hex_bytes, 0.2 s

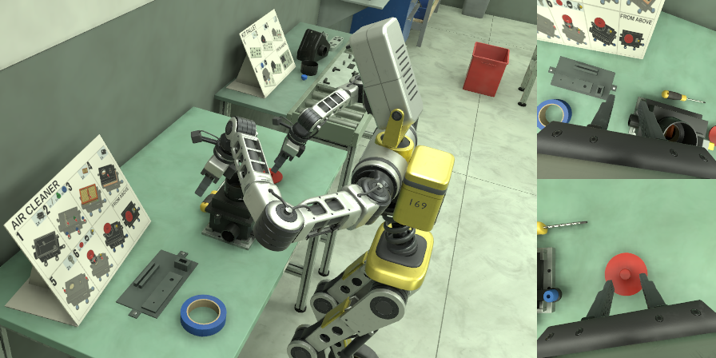R 143 1019 1598, -40 91 8, 19 0 98, 45. L -73 853 1201, -39 91 12, 30 0 95, 41. Base. Camera 1075, 6 56 83, 99 -11 0

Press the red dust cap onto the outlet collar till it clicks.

802806809800800800976800800800800800800A15800800800
